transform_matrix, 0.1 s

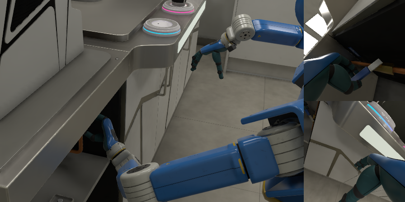R 510 -322 763, 0 0 -100, 100 0 0, 96, tips 15 -12 123, 21 106 124, 4 106 125. L 732 136 666, 96 29 0, -17 56 -81, 14, tips 15 -33 123, 22 -62 125, 4 -63 125. Base. Camera -17 947 1372, 45 -75 -48, -84 -54 6
right matrix: -0.001 1.000 -0.002 0.510 1.000 0.001 0.002 -0.322 0.002 -0.002 -1.000 0.763; gripper: 0.096; thumb: 0.015 -0.012 0.123; index: 0.021 0.106 0.124; middle: 0.004 0.106 0.125
left matrix: 0.240 -0.169 0.956 0.732 -0.778 0.556 0.294 0.136 -0.581 -0.814 0.002 0.666; gripper: 0.014; thumb: 0.015 -0.033 0.123; index: 0.022 -0.062 0.125; middle: 0.004 -0.063 0.125
base: 0.000 0.000 0.000

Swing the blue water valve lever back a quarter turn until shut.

right matrix: -0.001 1.000 -0.003 0.510 1.000 0.001 0.001 -0.322 0.001 -0.003 -1.000 0.762
left matrix: 0.266 -0.126 0.956 0.729 -0.865 0.405 0.295 0.144 -0.424 -0.906 -0.001 0.652; gripper: 0.000; thumb: 0.017 -0.053 0.116; index: 0.021 -0.046 0.119; middle: 0.005 -0.053 0.122
